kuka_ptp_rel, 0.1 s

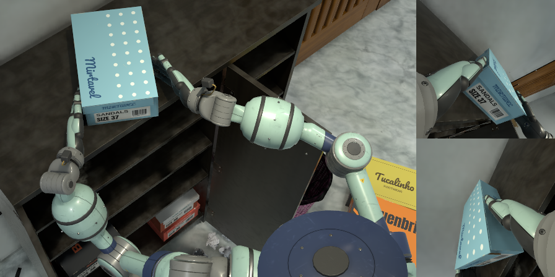R joints 100 -14 -88 67 -128 26 -27, 535 396 1341, -13 99 -5, 93 10 -36, 30, tips 55 104 74, 26 143 98, 4 155 100, -17 145 98. L joints 22 30 54 120 71 -88 70, 458 479 1309, 64 -76 -4, -76 -64 9, 29, tips 55 -104 74, 26 -142 99, 5 -153 102, -18 -145 98. Torso joints 510. Camera -357 234 2688, 49 -1 -87, 8 -100 5

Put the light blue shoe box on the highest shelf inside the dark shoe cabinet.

R: PTP_REL {A1 0.27, A2 -1.12, A3 -0.12, A4 -1.43, A5 0.65, A6 -0.24, A7 -0.44}
R: GRIP(29.3)
R: SET_index({index_x 1.2, index_y 1.2, index_z -2.3})
L: PTP_REL {A1 0.02, A2 -0.12, A3 -0.17, A4 0.03, A5 0.68, A6 -0.21, A7 0.05}
L: GRIP(28.2)
L: SET_index({index_x 0.3, index_y -0.8, index_z -1.1})
